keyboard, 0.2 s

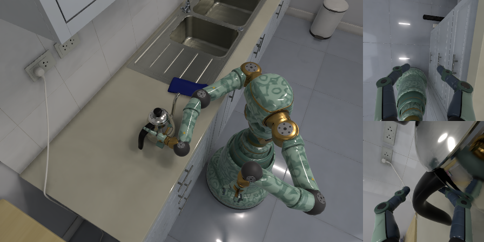R -147 899 546, -84 5 54, 26 91 33, 39, tips 0 -25 96, 0 24 97. L 175 918 267, -28 94 -20, -86 -15 50, 38, tips 0 25 96, 0 -24 97. Camera 1869, 0 84 55, 100 0 0

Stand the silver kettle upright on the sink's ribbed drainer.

R> x10
